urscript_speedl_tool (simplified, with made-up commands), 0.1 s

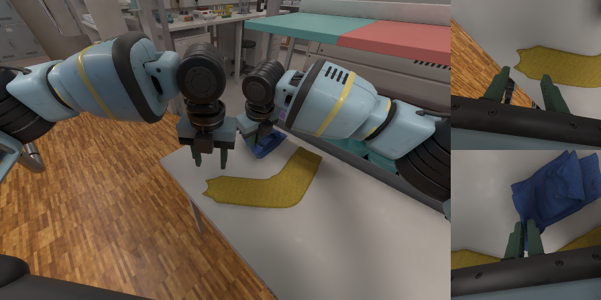R 89 346 374, 5 98 20, 87 -14 48, 7. L -35 301 252, -1 100 0, 99 1 -13, 50. Base. Head 9 46. Camera 1205, 0 72 70, 100 0 0

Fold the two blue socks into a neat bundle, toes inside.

right: speedl(in_tool([0.042, 0.100, -0.042, 0.09, 0.19, -0.45]), a=5)
right: rq_move(237)
left: speedl(in_tool([0.000, 0.000, 0.000, 0.00, 0.00, 0.00]), a=5)
left: rq_move(138)
set_base([0.000, 0.000, 0.00])
set_head([0.00, 0.00])
